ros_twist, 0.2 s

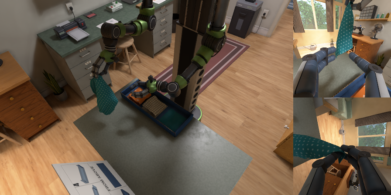R 615 -47 338, 87 20 -44, 45 1 89, 0, tips 0 -6 147, 12 5 148, -12 4 148. L 480 59 194, 86 -50 -7, -51 -86 -3, 32, tips 0 25 146, 12 -23 147, -12 -24 146. Base. Camera 848 657 950, -39 -51 -77, -74 67 -7

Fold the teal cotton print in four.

right_twist: {linear: {x: 0.000, y: 0.000, z: 0.000}, angular: {x: 0.00, y: 0.00, z: 0.00}}
right_gripper: {position: 0.000}
right_thumb: {thumb_x: 0.000, thumb_y: 0.000, thumb_z: 0.000}
right_index: {index_x: 0.000, index_y: 0.000, index_z: 0.000}
right_middle: {middle_x: 0.000, middle_y: 0.000, middle_z: 0.000}
left_twist: {linear: {x: 0.000, y: 0.000, z: 0.000}, angular: {x: 0.00, y: 0.00, z: 0.00}}
left_gripper: {position: 0.032}
left_thumb: {thumb_x: 0.000, thumb_y: 0.000, thumb_z: 0.000}
left_index: {index_x: 0.000, index_y: 0.000, index_z: 0.000}
left_middle: {middle_x: 0.000, middle_y: 0.000, middle_z: 0.000}
cmd_vel: {linear: {x: 0.000, y: 0.000}, angular: {z: 0.00}}
